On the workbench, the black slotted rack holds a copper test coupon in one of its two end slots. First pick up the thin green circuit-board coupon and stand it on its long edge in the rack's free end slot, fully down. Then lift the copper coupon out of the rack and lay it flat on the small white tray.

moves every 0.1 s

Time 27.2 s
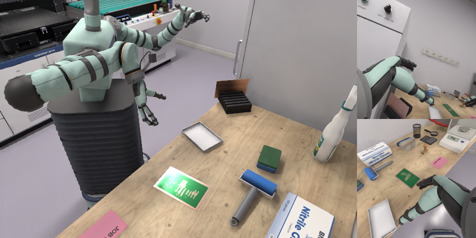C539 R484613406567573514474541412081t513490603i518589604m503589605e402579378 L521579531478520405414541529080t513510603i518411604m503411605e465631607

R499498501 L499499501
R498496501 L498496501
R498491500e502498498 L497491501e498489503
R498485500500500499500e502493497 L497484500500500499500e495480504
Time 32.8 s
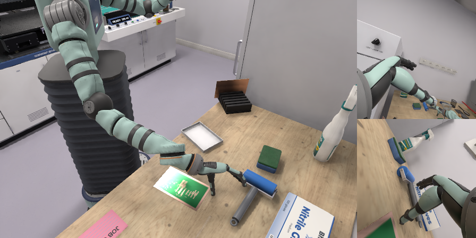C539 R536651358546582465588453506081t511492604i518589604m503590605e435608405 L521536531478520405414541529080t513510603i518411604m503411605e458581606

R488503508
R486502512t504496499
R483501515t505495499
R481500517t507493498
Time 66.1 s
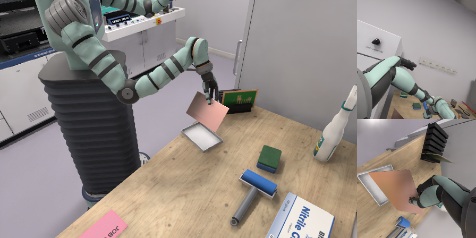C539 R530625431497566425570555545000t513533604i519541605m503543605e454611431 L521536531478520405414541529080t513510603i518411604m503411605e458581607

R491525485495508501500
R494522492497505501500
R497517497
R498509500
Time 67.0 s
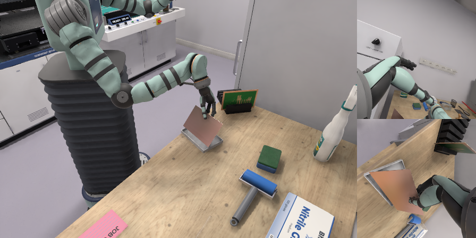C539 R527636426490562422573558537000t513533604i520541605m503543605e450613429 L521536531478520405414541529080t513510603i518411604m503411605e458581607

R500507501497499508500
R501509501497499509500
R501509501496499509500
R501510501496499509500
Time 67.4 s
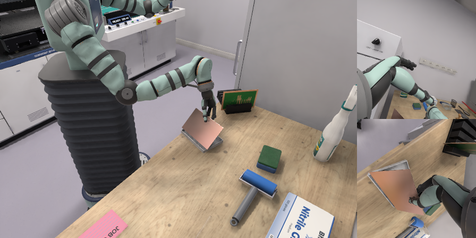C539 R528641426483556419564569534000t513533604i520541605m503543605e454611432 L521536531478520405413541529080t513510603i518411604m503411605e458581607

R501508501497499508500
R499504500
R498499500500500501500
hold
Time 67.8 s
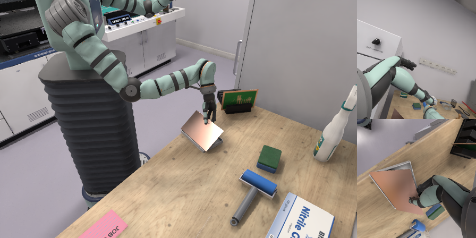C539 R528643426479552417558575533000t513533604i520541605m503543605e456610433 L521536531478520405413541529080t513510603i518411604m503411605e458581607

R499498500
Rt505515494i497489495m501495497
R501500501t502505498i499497498m500498499
R504502503t500499500i500501500m500501500
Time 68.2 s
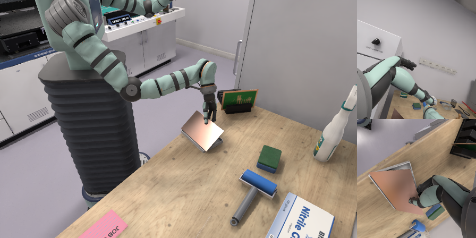C539 R529644427479552417558575533000t513532605i519541605m503543605e457609434 L521536531478520405414541529080t513510603i518411604m503411605e458581607

R505503505t500499500m500501500
R505503505t500499500i500502501m500502500
R505505505t500498500i500502501m500502500
R504507504t500495500i500506500m500506500
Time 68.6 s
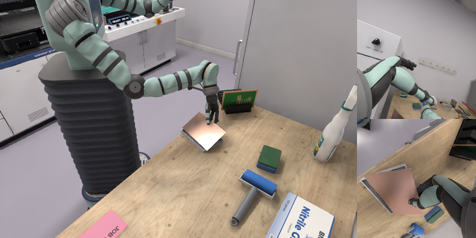C539 R532647429479552417558575532003t513530605i519544606m503547605e459608435 L521536531478520405414541529080t513510603i518411604m503411605e458581607

R502509503t500492500i499511499m500510500
R501510502t500494500m500508500
R502507502t500498500i499507500m500504500
R503503503m500501500
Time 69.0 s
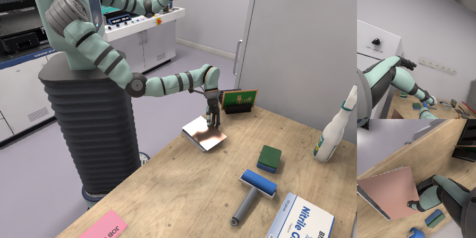C539 R533651430479552417558575532018t513524605i518554605m503555605e461607436 L521536531478520405414541529080t513510603i518411604m503411605e458581607

R503503504
R504503504
R504502504
R504500504m500499500
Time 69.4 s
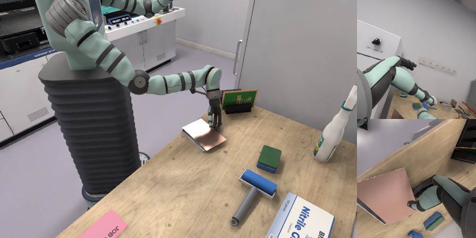C539 R535652432479552417558575532019t513524605i518555606m503556605e463605438 L521536531478520405413541529080t513510603i518411604m503411605e458581607

R505498505
R505496505
R503496503
hold
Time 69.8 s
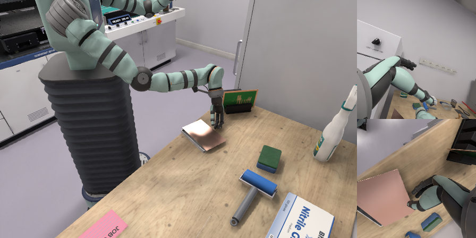C539 R538652433479552417558575533018t513524605i518555606m503555605e465603440 L521536531478520405414541529080t513510603i518411604m503411605e458581607

hold
hold
R502488502t500495500i500505500m500505500
R505476504t500489500i500510500m500510500
R505465505t500485500i500515500m500515500
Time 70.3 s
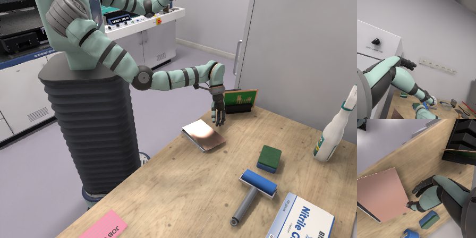C539 R539647434480552417558575533027t513520605i518560606m503559605e467602441 L521536531478520405414541529080t513510603i518411604m503411605e458581607

R504457504t500483500i500517500m500517500
R504453504t500482500i500517500m500518500
R504454504t500482499i500517499m500518500
R503463503t500485498i500513498m500514499
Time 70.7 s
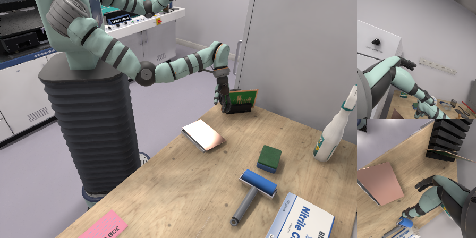C539 R541628436480553417558574533072t513498605i518582606m503582606e470598443 L521536531478520405414541529080t513510603i518411604m503411605e458581607

R502474502
R501486501m500503500
hold
R498498500
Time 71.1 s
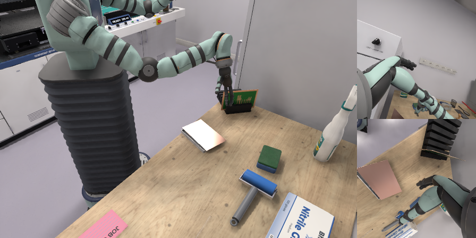C539 R542621437479552417558575533081t513489603i518589604m503590605e472596445 L521536531478520405414541529080t513510603i518411604m503411605e458581607

hold
hold
hold
hold
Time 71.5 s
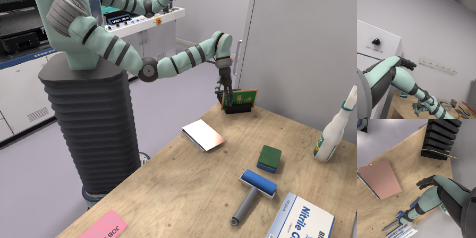C539 R542621437479552417558575533081t513489603i518589604m503589606e472596445 L521536531478520405414541529080t513510603i518411604m503411605e458581607

hold
hold
hold
hold
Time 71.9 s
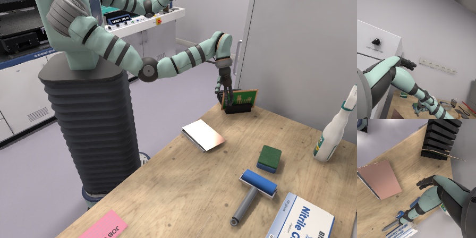C539 R542621437479552417558575533081t513489603i518589604m503589606e472596445 L521536531478520405414541529080t513510603i518411604m503411605e458581607

done
